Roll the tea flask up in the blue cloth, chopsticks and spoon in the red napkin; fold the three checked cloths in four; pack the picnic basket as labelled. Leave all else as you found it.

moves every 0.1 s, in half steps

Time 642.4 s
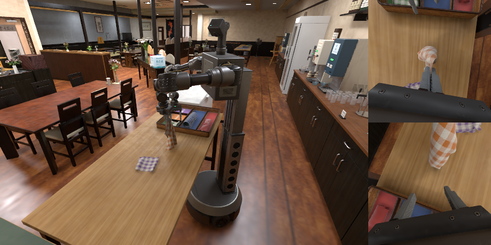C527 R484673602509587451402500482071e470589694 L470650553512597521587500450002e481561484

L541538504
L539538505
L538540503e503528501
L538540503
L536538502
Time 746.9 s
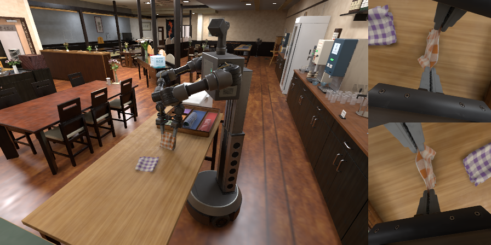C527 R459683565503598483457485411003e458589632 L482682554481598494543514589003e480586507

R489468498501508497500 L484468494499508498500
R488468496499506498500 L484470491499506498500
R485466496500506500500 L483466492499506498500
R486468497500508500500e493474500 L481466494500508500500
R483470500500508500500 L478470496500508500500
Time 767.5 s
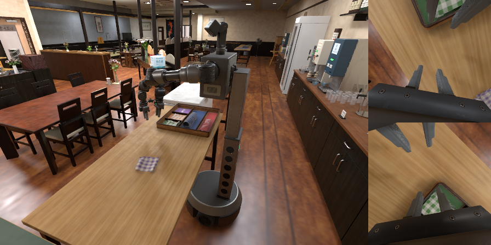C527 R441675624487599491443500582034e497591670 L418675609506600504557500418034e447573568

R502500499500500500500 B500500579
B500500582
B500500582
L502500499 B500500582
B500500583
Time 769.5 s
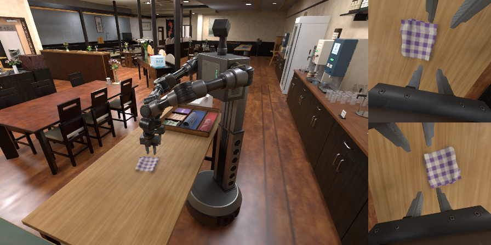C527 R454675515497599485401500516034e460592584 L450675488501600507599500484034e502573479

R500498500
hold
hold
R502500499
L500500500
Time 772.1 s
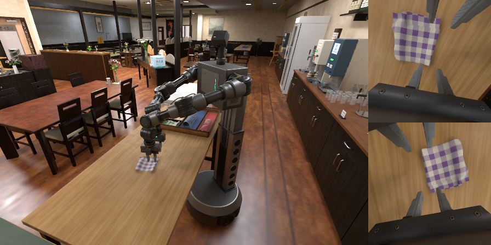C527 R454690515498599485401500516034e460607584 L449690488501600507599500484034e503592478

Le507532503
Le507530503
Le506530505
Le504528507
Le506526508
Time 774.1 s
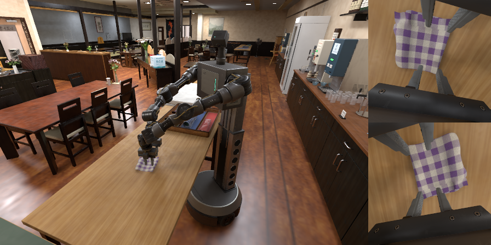C527 R447701516498599487401500515034e465609579 L444700491501600508599500484034e502606493

R486528500503500501500 L486532505e516538499
R493524500 L491528501500498500500e516536502
R498522501 L494524502e514530503
R501522502 L496522501e512528504
R500520500 L497520499
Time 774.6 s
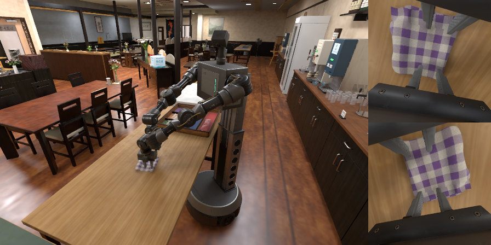C527 R446707516498599488401500515034e472611573 L442707491502600509599500485034e505614494

R500516500 L498516497
R503510501 L501512497
R510506500 L507506500
R517502503 L516502502
R527500504 L527502504
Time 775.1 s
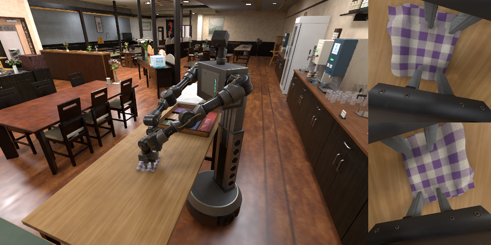C527 R448709516498599488401500515034e472613573 L444709491501600508599500485034e506616494

R533500506 L537502504
R539498505 L542502505
R538498506 L545502506
R538498506 L545502506
R539500507 L542502505
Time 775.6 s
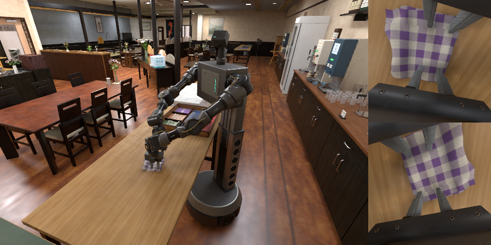C527 R458709518498599488401500515034e467616581 L454709493501600508599500485034e514626487

R541500506 L541502506
R538502506 L542502505
R537500504 L539500505
R537500504 L534500504500500500500e520504469
R538500506 L533500506e510478447
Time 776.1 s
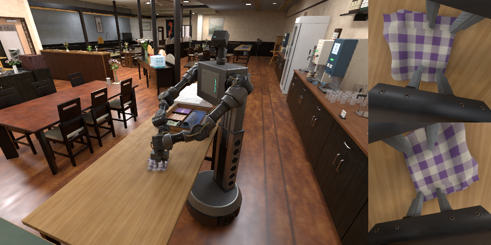C527 R467709519498599488401500515034e466619585 L463709494500600508599501485034e522633483

R535500505 L541502506e512476443
R535500505 L543502507e519488453
R536500507 L542502505503500498500e522494461
R533500506 L537502504e519496470
R525500505 L529500504e516498477
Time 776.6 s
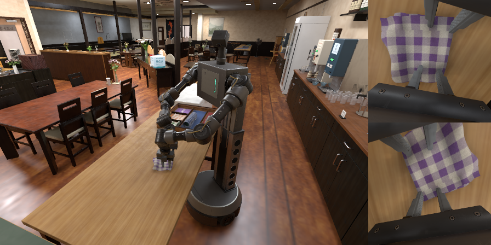C527 R476709521498599488401500515034e467622586 L472709496501600508599501485034e526629471

R515496504 L517494503e508494483
R507486503 L507486503e497484485
R500474500 L500474500e489470481
R500464500 L500462500e486460476
R501466502 L500460500e487460477
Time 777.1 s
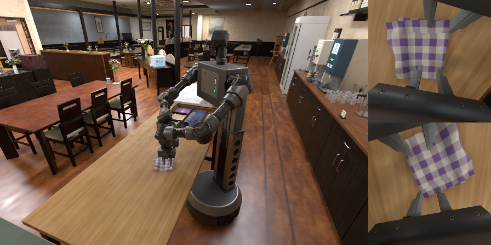C527 R477704521498599488401500515034e466621587 L473704496501600509599500485034e526624466

R503472501e487480499 L503468501e490468482
R500484500e491482497 L503482501e494482492
hold
R500498500
hold
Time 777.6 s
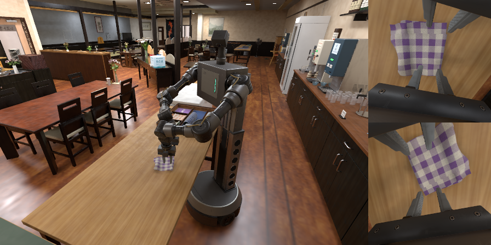C527 R477700521498599488401500515034e464618586 L474700496501600509599500485034e525620464

hold
R503498508500494500500 L495498506498508501503
R504494517497486499500e482490517 L489498512498514501497e481484508
R505488528497478499500e471478525 L482494517498524501500e472474512
R505484535497472499503e466470528 L480492521497530502492e467468515
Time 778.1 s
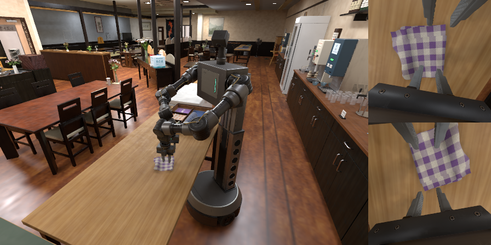C527 R478699525500599487400500504034e461616589 L471699498501600508596501473029e522617465

R508482540497470499500e468476531 L479490522497532502500e465466519
R508480540499470498500e470482535 L479492522497532502500e466466521
R507480539499468498495e471476532 L480490521497534502500e466466521
R506482537497468499494e470468527 L480490521497534502497e467464522
R507482539497468499500e473470531 L477490520497534502507e468464524
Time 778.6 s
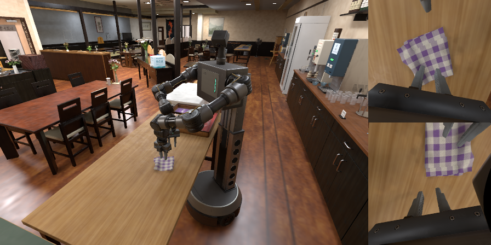C527 R480694535503599485403500476031e453609597 L466697504501600504584501446026e513608470

R506482542499470498500 L479492522497534502500e469466529
R505482540499470498500 L479490522497534502500
R506482537497468499500 L479492522495534503500
R504486534497468499500 L480494521497532502500
R500490532499470498500 L482498520498532501497
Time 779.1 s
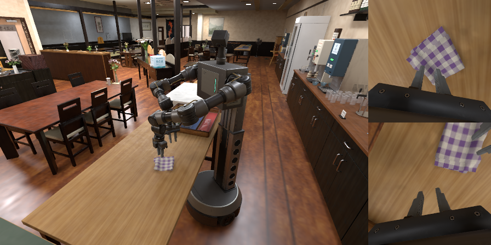C527 R481690544508598485412500453031e447605606 L461695509500600501566500425026e507602478

R497494528499470498500 L482502520498532501500
R496496527499470498500 L483506521500534500507
R494498526499472498500 L485508520500532500500
R492498524499472498500 L485508520500534500500
R492498524499472498500 L485508520500532500500
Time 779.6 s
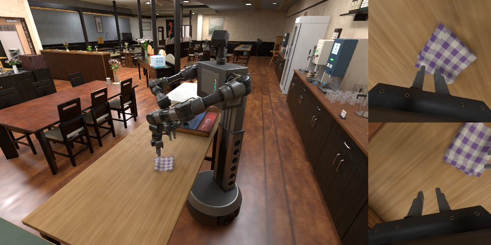C527 R479689552514598486429500429031e445603612 L456697514500600500538500408023e503601485

R492498524499470498500 L484506518500532500500
R494498526499470498500 L482506520501532502500
R495498525499472498500 L482508520501532502500
R496496519499478498500 L485506517498526501500
R497496514500484500500 L489504512498520501500
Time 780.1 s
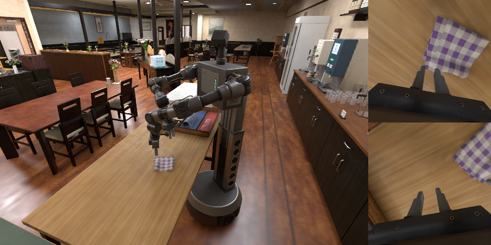C527 R478688558518598489447500415031e443601617 L452699519500600500513500401023e500601494

R498498508
R499500503500496500500
R500500500
hold
hold
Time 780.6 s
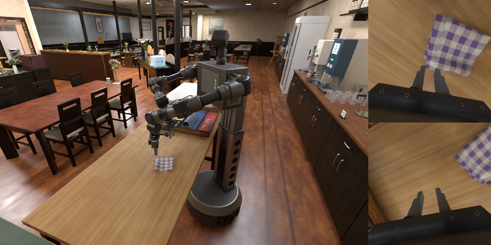C527 R478688558518598490450500413031e442600618 L451699519500600500510500401023e499601495

L489522502500494500505
L479540502500490500500
L485540503500492500500
L493524500
L500516500
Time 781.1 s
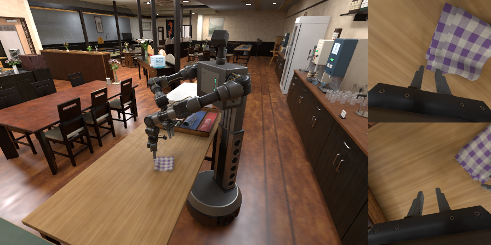C527 R477688558518598489450500413031e442600618 L448706519500600500515500401028e499606504

L500514500500500500500
L500514500
L500514500
L500514500
L500514500500500500496
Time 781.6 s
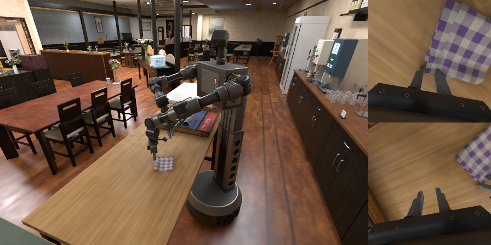C527 R478688558518598489450500413031e442600618 L448710519500600500515500401028e500609508

L501508497
L501506494500500500492
L501506494
L502506496500500500496
L501506494
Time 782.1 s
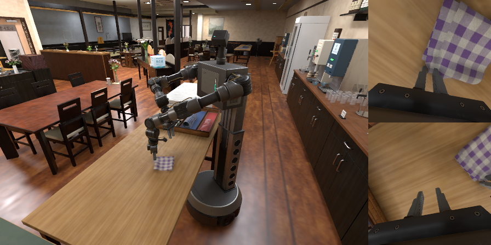C527 R478688558518598489450500413031e442600618 L448710519500600500515499401016e500609508

L501506494501500502496
L501506494
L501506494502500499497
hold
L501506494500500500497
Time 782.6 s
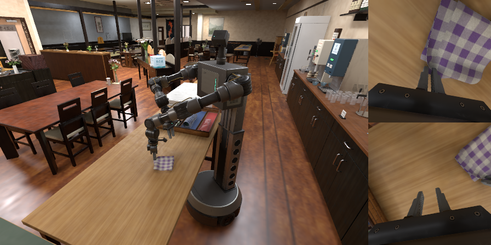C527 R478688558518598489450500413031e442600618 L448710518500600500515500401003e500609508

L503508493
L502508492
hold
hold
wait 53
L502506496
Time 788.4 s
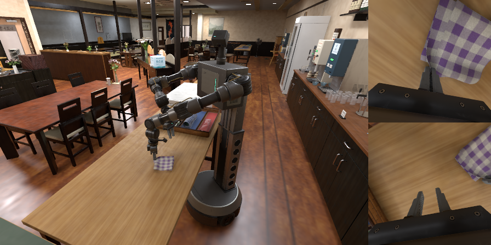C527 R478688558518598489450500413031e442600618 L448710517500600500515500401003e500609507

L502504496
L502500496
L502496496
L502490496
L503486498
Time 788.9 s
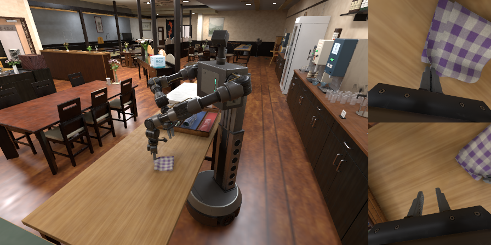C527 R478688558518598490450500413031e442600618 L449709517500600500515500401002e500608504

L504484499
L506482501
L504482502
L504482502
L504486502
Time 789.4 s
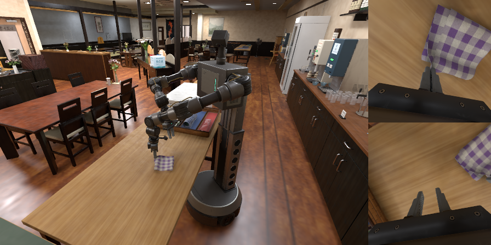C527 R478688558518598490450500413031e442600618 L450704517500600500515500401002e500605499

L503490501
hold
hold
hold
L503494501500494500500
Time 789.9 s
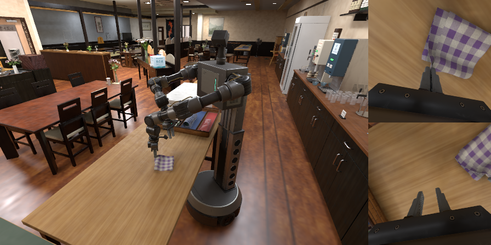C527 R478688558518598490450500413031e442600618 L450703517500600500516500401002e500604498

L508488502500486500500
L511480502500476500500
L514476503500468500500
L513472505500464500500
L516472506500466500500
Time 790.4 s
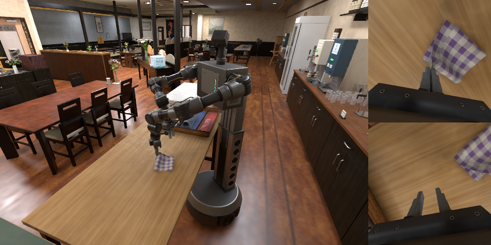C527 R478688558518598490450500413031e442600618 L453697518500600500540500408002e501602492

L516472506500466500500
L518472505502464499500
L518472505502464499500
L518474505500466500500e501484480
L516476506500466500500e499476484
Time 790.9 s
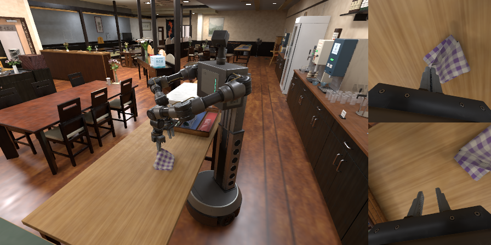C527 R478688558518598490450500413031e442600618 L457690519499600500566500425002e502600485

L519478504499466498500e499476484
Re498492497 L522482504501464497500e502478484
L525486505502466499500e502480484
L524484503500466500500e503478483
L528486503500466500500e503480483
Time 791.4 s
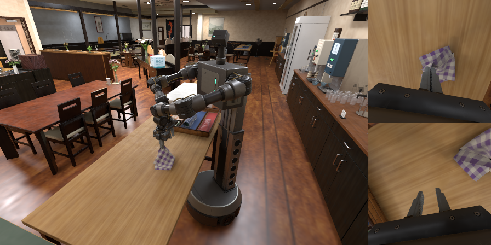C527 R478688558518598490450500413031e442599618 L463686520500600500586500449002e502594481

L527486504500466500500e502478484
L525486505500466500500e499476488
L528488505502464499500e499478488
R500498500 L528486505502464499500e502484489
L527486504499466498500e503486491
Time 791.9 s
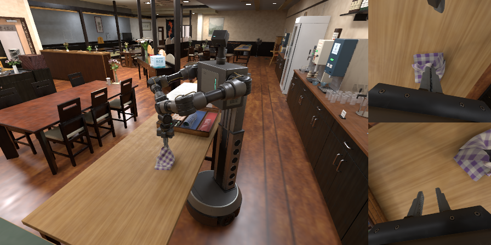C527 R478688558518598489450500413031e442599618 L470682522500600500597500478002e503589477

L525486505500466500500e500482493
L525486505500466500500e500484493
L526486506500466500500e500482493
R495500496500498500500 L526488506502466499500e499482496
R493502493501496502500 L528494505502466499500e501490494
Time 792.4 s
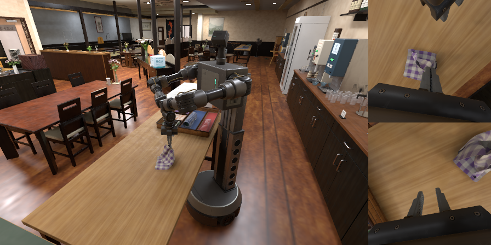C527 R477688558518598490451500413031e442599618 L477679523500600500600500508002e503585475

R488502486502494503500 L529500504500466500500
R483504482503490505500 L532504500499468498500
R479504480502490506500 L530502501501468497500
R480504482501490504500 L531504503502468499500e504500492
R482502484502490503500 L531504503500468500500e501490497
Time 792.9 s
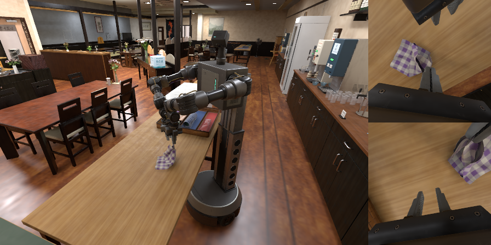C527 R473689553515599493458500409031e443598612 L484680524500600500593500537002e505586473

R480502485502488503500 L529504504500468500500e501494497
R479504483502490506500 L529506504500468500500
R480506482502490506500 L530508501500468500500
R480504482502490506500 L532506500500468500500
R480504482501488504500 L530506501500468500500
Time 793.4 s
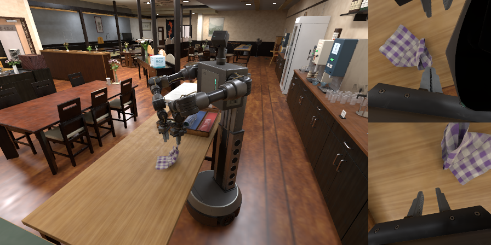C527 R468690549511599496467500406031e445596606 L492682525500600500579500562002e506587472

R479506473502488506500 L531508503500468500500e502502499
R478510464503486508500 L531512503499468498500e496494505
R476512451503484508500 L534518501499466498500e498502504
R473516443501482509500 L538522499500464500500
R472514437502482511500 L536524500500464500500
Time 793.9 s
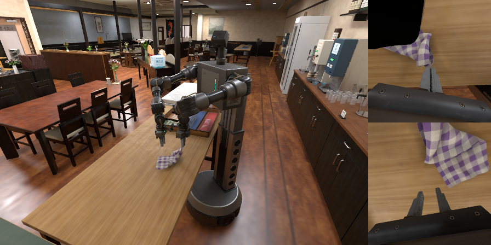C527 R461693538505600499481500402031e450596593 L501686525500600500556500583002e506589472

R474516440502482511500 L534524501502466499500
R478512450501484509500 L527520501500472500500
R481508465500488507500 L520514501500480500500
R489504481 L510508500500490500500
hold
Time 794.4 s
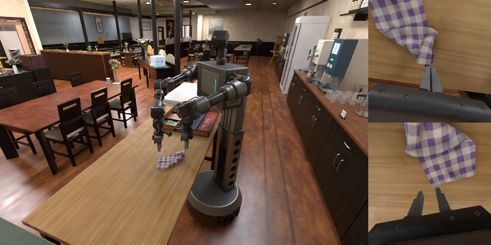C527 R457696528500600500491500400031e458596581 L506690525500600500540500592002e508594471

L501500502
hold
hold
hold
R501516494500490500503
R501532487500482500500
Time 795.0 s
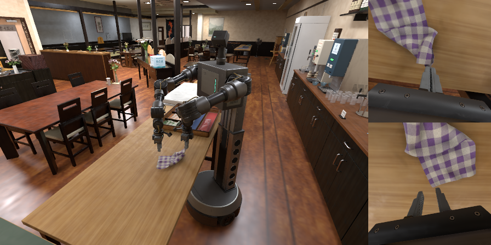C527 R457697527500600500493500400031e459597580 L506690525500600500540500592002e508595471

R503544483500478500500
R503540483500480500496
R502532492500486500500
R502520496
R500514500
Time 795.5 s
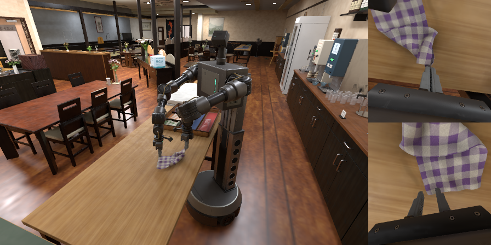C527 R458706524500600500507500400030e465603575 L506690525500600500540500592002e508595471

R502514499
R502514499
R502514499
R500514500
R500514500500500500495
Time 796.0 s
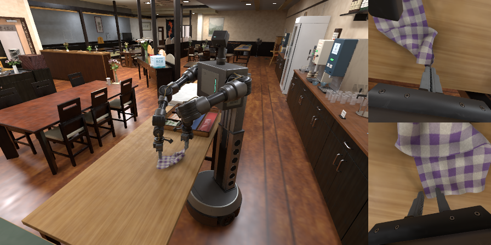C527 R458709524500600500507500400030e467605574 L506690525500600500540500592002e508595471

R499510498
R501506497500500500492
R501506497
R501506497500500500495
R501506497
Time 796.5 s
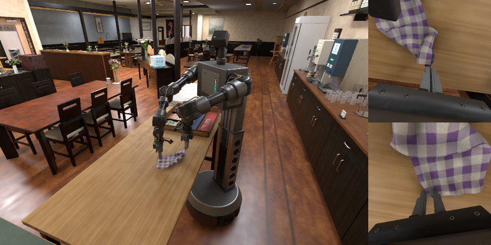C527 R458710523500600499507499400017e469606573 L506690525500600500540500592002e508595471

R501506497502500499496
R502506496
R502506496501500502496
R501506494
R501506497500500500497
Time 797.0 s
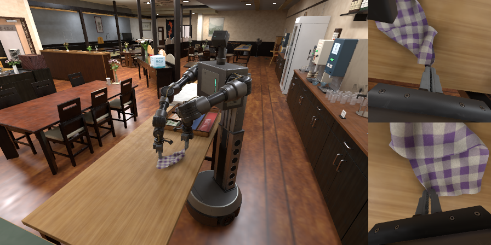C527 R458710522499600500507500400007e470606572 L506690525500600500540500592002e508595471

R501506497
R499506496500500500504
hold
R501506497500500500495
hold
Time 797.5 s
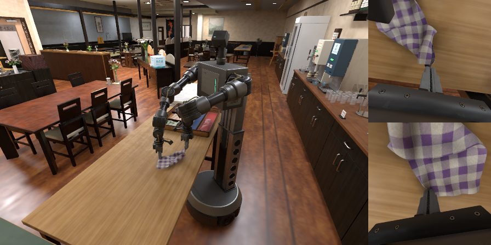C527 R458710521499600500507500400003e471606571 L506690525500600500540500592002e508595471

hold
hold
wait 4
R503504501
R503502501
R502498499
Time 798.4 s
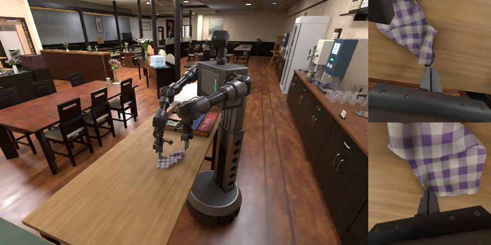C527 R458710521499600500507500400002e471606571 L506690525500600500540500592002e508595471

R502494499
R502490499
R500486500
R501484497
R501482497
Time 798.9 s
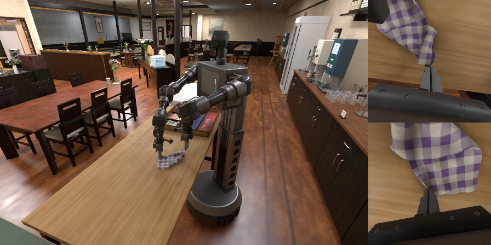C527 R458707521500600500507500400002e470604571 L506690525500600500540500592002e508595471

R499480496
R498480497
R501484497 L500500500
R502488499
R502492499
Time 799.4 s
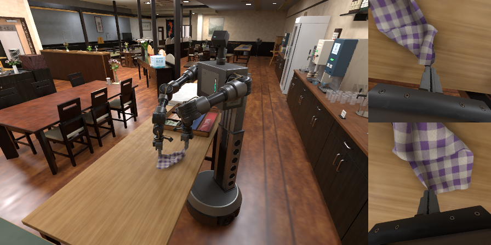C527 R458703520500600500507500400002e468601571 L506690525500600500540500592002e508595471

hold
hold
hold
R499492503500502500500 L500494500
R499480506500504500500 L500488500
R499468513500508500500 L500478500
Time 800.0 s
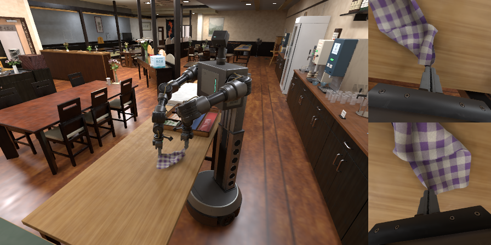C527 R458700520499600500505500400002e466600572 L506689525500600500540500592002e508594470

R501460516502510499500 L503474501
R499458520502510499500 L503470501
R502458521500510500500 L503470501500502500500
R499460520500510500500e472468526 L503472498
R496458519502510499500 L503472498500502500500
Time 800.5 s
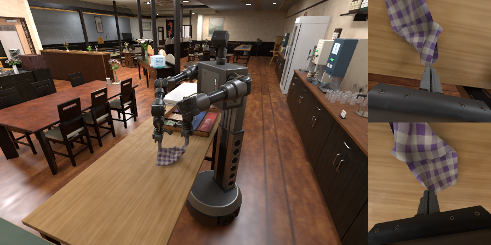C527 R458690525499600500497500400002e459593579 L507681525500600500541500591002e507588470

R496456519502510499500 L502472499e493464504
R501458519499512498500 L500472500500502500500e490454507
R500458517500512500500 L500472500e492456510
R500460517500510500500 L501470502e495458506
R498458516500510500500e485464517 L502470499499502498500
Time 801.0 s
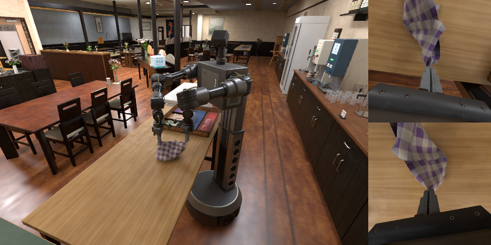C527 R457679529499600500487500401002e453585584 L507674525500600500542500591002e505578471

R501458516500510500500e486456515 L503472498
R502458521502510499500e487456516 L506472501500502500500
R502464525502510499500e487460521 L505472504
R505466528500510500500e484460523 L506470508500502500500
R505466533500508500500e485462527 L508470512
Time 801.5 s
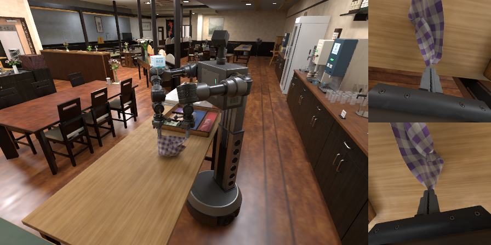C527 R458669535499600500478500402002e449575589 L508667525500600500543500590002e505571471

R508468533501508497500 L511472512500502500500
R509468530501508497500 L510472510500502500500
R509470530500508500500e489468527 L508472512
R507468532500510500500e495456521 L508472512500502500500
R507468532502510499500 L508472512
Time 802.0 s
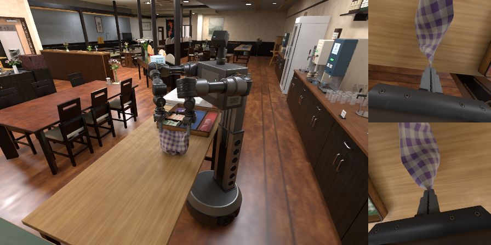C527 R459661543500600500471500404002e446566597 L510659528500600500544500590002e504564474

R507468532500508500500 L508470512500502500500e498458516
R505472533500508500500 L508470512500502500500e499446520
R504470534500510500500 L510470510e501450519
R505468533502510499500 L508470512502502499500e502462513
R505468533502508499500 L508472509e504470507
